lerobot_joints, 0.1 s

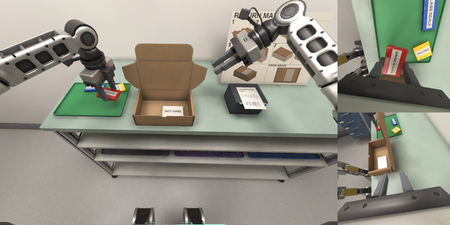R joints 61 39 -41 75 100 -90 -60, 533 -169 172, 2 71 -71, 100 -3 0, 32. L joints 73 42 -72 88 77 -95 -64, 500 229 82, 1 0 -100, 96 -28 1, 49. Torso joints 428. Base. Head 0 52. Camera 116 0 444, 62 0 -78, 0 -100 0
{"right_j1.pos": 61.2, "right_j2.pos": 38.6, "right_j3.pos": -41.2, "right_j4.pos": 75.0, "right_j5.pos": 100.0, "right_j6.pos": -89.7, "right_j7.pos": -60.0, "right_grip.pos": 29, "left_j1.pos": 72.8, "left_j2.pos": 42.4, "left_j3.pos": -72.2, "left_j4.pos": 87.5, "left_j5.pos": 77.1, "left_j6.pos": -94.9, "left_j7.pos": -63.5, "left_grip.pos": 45, "t1.pos": 427.9, "forward.pos": 0.0, "left.pos": 0.0, "turn_left.pos": 0.0, "pan.pos": -0.1, "tilt.pos": 51.6}

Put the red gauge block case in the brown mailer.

{"right_j1.pos": 61.3, "right_j2.pos": 38.6, "right_j3.pos": -41.2, "right_j4.pos": 74.9, "right_j5.pos": 100.0, "right_j6.pos": -89.7, "right_j7.pos": -60.0, "right_grip.pos": 29, "left_j1.pos": 74.7, "left_j2.pos": 41.5, "left_j3.pos": -71.6, "left_j4.pos": 96.8, "left_j5.pos": 79.8, "left_j6.pos": -99.3, "left_j7.pos": -46.8, "left_grip.pos": 36, "t1.pos": 427.3, "forward.pos": 0.1, "left.pos": -0.1, "turn_left.pos": 0.0, "pan.pos": 0.0, "tilt.pos": 51.6}
